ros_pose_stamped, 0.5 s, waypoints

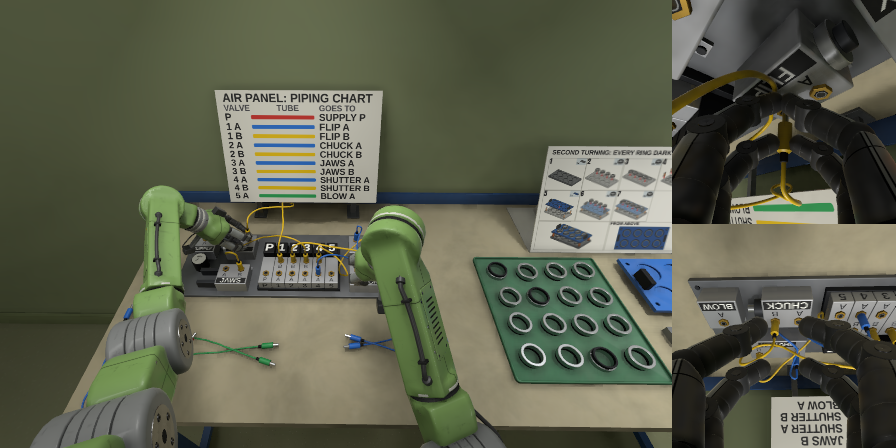R 521 -80 177, 42 0 -91, 0 100 0, 22, tips 19 -19 147, 18 19 146, -18 20 147, -18 -19 146. L 716 261 74, 40 -41 -82, 76 65 4, 0, tips 18 3 147, 18 -8 148, -18 -11 147, -18 12 147. Base. Head 0 46. Camera 113 0 746, 70 0 -72, 0 -100 0
right_pose: {position: {x: 0.5208, y: -0.0796, z: 0.1770}, orientation: {x: 0.000, y: 0.976, z: 0.000, w: 0.218}}
right_gripper: {position: 0.0219}
right_thumb: {thumb_x: 0.0186, thumb_y: -0.0191, thumb_z: 0.1468}
right_index: {index_x: 0.0184, index_y: 0.0189, index_z: 0.1464}
right_middle: {middle_x: -0.0184, middle_y: 0.0196, middle_z: 0.1466}
right_ring: {ring_x: -0.0184, ring_y: -0.0191, ring_z: 0.1463}
left_pose: {position: {x: 0.7159, y: 0.2610, z: 0.0741}, orientation: {x: 0.403, y: 0.865, z: -0.106, w: 0.281}}
left_gripper: {position: 0.0000}
left_thumb: {thumb_x: 0.0183, thumb_y: 0.0035, thumb_z: 0.1473}
left_index: {index_x: 0.0184, index_y: -0.0079, index_z: 0.1478}
left_middle: {middle_x: -0.0184, middle_y: -0.0106, middle_z: 0.1470}
left_ring: {ring_x: -0.0184, ring_y: 0.0124, ring_z: 0.1466}
base: {forward: 0.0000, left: 0.0000, turn_left: 0.000}
head: {pan: 0.000, tilt: 0.798}

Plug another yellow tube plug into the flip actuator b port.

right_pose: {position: {x: 0.5211, y: -0.0788, z: 0.1772}, orientation: {x: 0.000, y: 0.976, z: 0.000, w: 0.218}}
right_gripper: {position: 0.0223}
right_thumb: {thumb_x: 0.0186, thumb_y: -0.0183, thumb_z: 0.1463}
right_index: {index_x: 0.0184, index_y: 0.0192, index_z: 0.1465}
right_middle: {middle_x: -0.0184, middle_y: 0.0192, middle_z: 0.1465}
right_ring: {ring_x: -0.0184, ring_y: -0.0191, ring_z: 0.1461}
left_pose: {position: {x: 0.7141, y: 0.2638, z: 0.0740}, orientation: {x: 0.403, y: 0.865, z: -0.106, w: 0.280}}
left_thumb: {thumb_x: 0.0183, thumb_y: -0.0037, thumb_z: 0.1440}
left_index: {index_x: 0.0184, index_y: 0.0030, index_z: 0.1435}
left_middle: {middle_x: -0.0184, middle_y: -0.0022, middle_z: 0.1433}
left_ring: {ring_x: -0.0184, ring_y: 0.0048, ring_z: 0.1439}
base: {forward: 0.0000, left: -0.0002, turn_left: 0.000}
